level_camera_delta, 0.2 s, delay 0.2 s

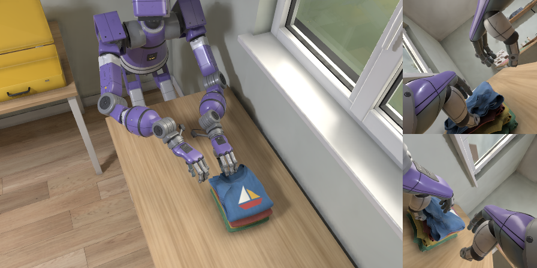R 27 1070 674, 26 85 -46, 70 -49 -51, 45, tips 15 17 125, 21 76 125, 4 77 125, -13 77 122. L 133 1110 722, 27 75 -61, -26 66 70, 46, tips 15 -16 125, 21 -77 126, 4 -77 125, -13 -78 122. Base. Camera 2013, 3 77 63, 100 -3 0

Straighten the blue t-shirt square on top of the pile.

R500500500500500500499t500500500i500500500m500500500r500500500 L498499504500500500500t500500500i500500500m500500500r500501500 B500500500
